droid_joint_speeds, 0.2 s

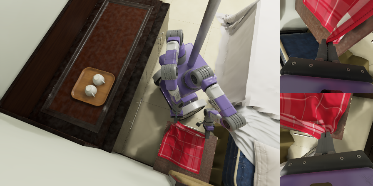R joints -53 89 7 96 46 -18 121, 239 301 98, 18 39 -90, 91 -42 0, 2. L joints 89 64 -5 128 159 75 -96, 73 515 73, 29 64 -71, -25 -67 -70, 6. Torso joints 5. Camera 525 489 1478, -9 -37 -93, -90 42 -8

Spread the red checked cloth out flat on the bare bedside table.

[-0.05, -0.02, -0.03, 0.01, 0.07, 0.02, 0.00, 0.98, 0.00, 0.00, 0.00, 0.00, -0.01, 0.00, 0.00, 1.00, -0.001]
